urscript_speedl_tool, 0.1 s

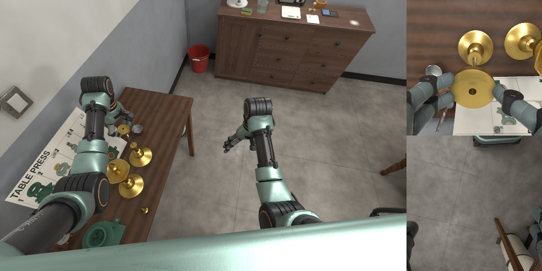R 165 675 376, 0 100 0, -100 0 -10, 126, tips 0 -75 146, 12 74 147, -12 74 147. L -332 643 442, -4 100 4, -30 2 -95, 42, tips 0 29 145, 12 -30 146, -12 -30 146. Base. Camera 1693, 0 84 54, 100 0 0

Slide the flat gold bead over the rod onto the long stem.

speedl(in_tool([0.000, 0.000, 0.000, 0.00, 0.00, 0.00]), a=5) # right
rq_move(0) # right
set_thumb([0.000, 0.000, 0.000]) # right
set_index([0.000, 0.000, 0.000]) # right
set_middle([0.000, 0.000, 0.000]) # right
speedl(in_tool([0.007, 0.001, 0.059, -0.02, -0.02, 0.00]), a=5) # left
rq_move(200) # left
set_thumb([0.000, 0.000, 0.000]) # left
set_index([0.000, 0.000, 0.000]) # left
set_middle([0.000, 0.000, 0.000]) # left
set_base([0.000, 0.000, 0.00])
